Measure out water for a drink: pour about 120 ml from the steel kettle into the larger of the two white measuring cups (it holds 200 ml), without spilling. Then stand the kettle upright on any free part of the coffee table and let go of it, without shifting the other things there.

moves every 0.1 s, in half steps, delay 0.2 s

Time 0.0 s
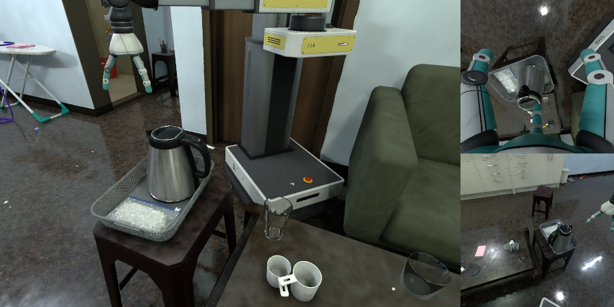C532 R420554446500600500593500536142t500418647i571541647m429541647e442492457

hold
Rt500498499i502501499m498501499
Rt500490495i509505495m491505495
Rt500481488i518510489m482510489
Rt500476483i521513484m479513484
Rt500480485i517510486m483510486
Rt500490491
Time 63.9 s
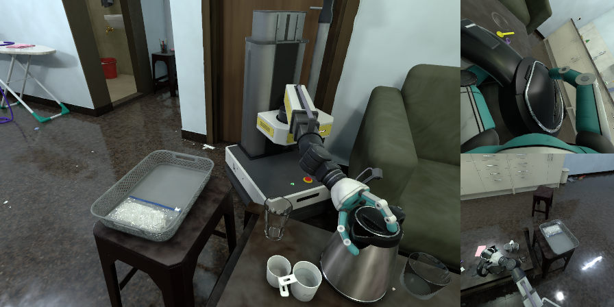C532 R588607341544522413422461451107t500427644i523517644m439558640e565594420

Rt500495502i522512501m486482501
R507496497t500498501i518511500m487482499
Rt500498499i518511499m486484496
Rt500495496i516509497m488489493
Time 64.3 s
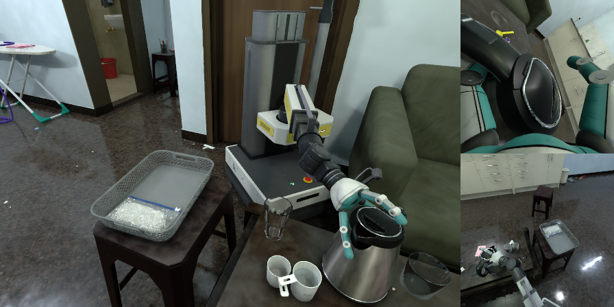C532 R588607341543522413422460451142t500416645i556532647m420554640e565594420

Rt500491493i514508495m487492491
Rt500486491i511506494m487498490
Rt500486490i511506492m488503490
Rt500487490i511506491m490505490
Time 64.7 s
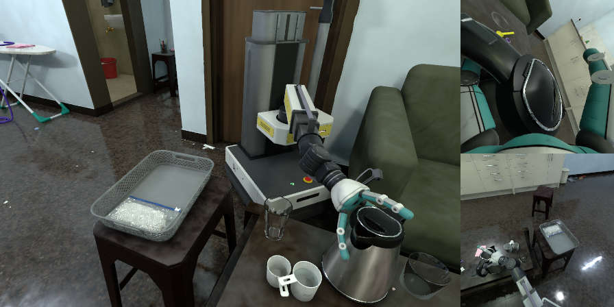C532 R588607341544521413422460451142t500409640i575543644m405545632e565594419

R504498501t500493494m493505492
Rt500498498m495505493
Rt500501501m495506493
Rt500502502m496506493
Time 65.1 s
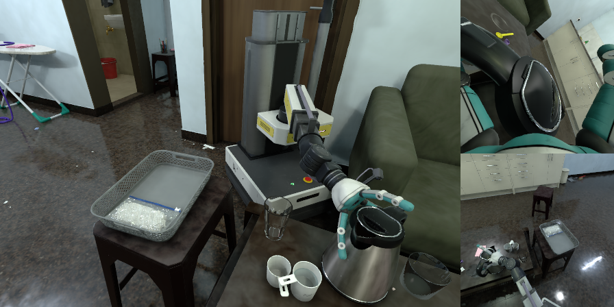C532 R588606341544521413422461451142t500395630i586550635m400547628e565594419

Rt500503503m496507494
Rt500503503
Rt500503502m496506494
Rm498502497
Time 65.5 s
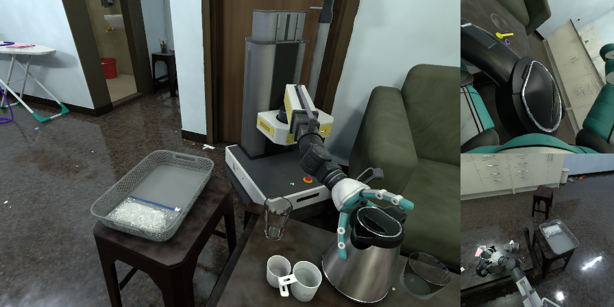C532 R589606341544521413422461451142t500397632i587550634m400552627e566594420

Rm500502499
R500500500m500502498
Rm501502499
Rm502502499
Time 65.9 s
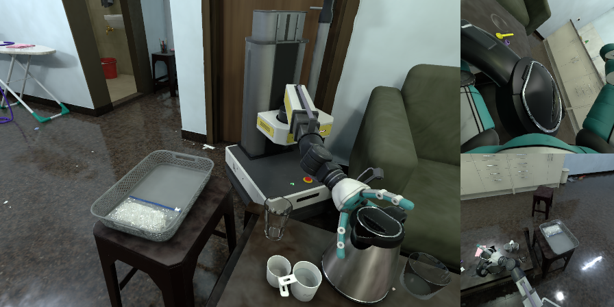C532 R589606341544521413422461451142t500400634i587550634m399554625e566594420

Rm500504497
hold
Rm495505494
Rm496502496
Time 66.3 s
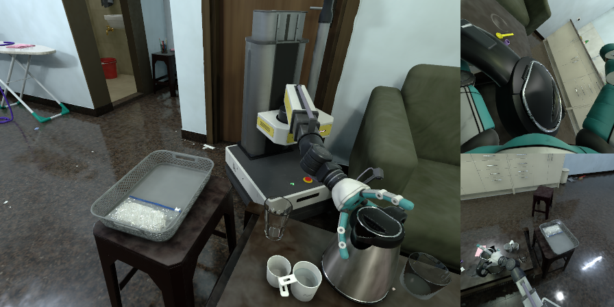C532 R589606341544521413422461451142t500400634i587550634m408554631e566594420

Rm496501497
Rm497500498
hold
hold
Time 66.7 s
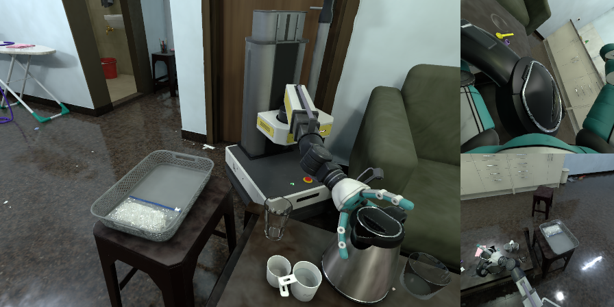C532 R589606341544521413422461451142t500400634i587550634m406555630e566594420

hold
hold
Rm499500500
Rm501500500
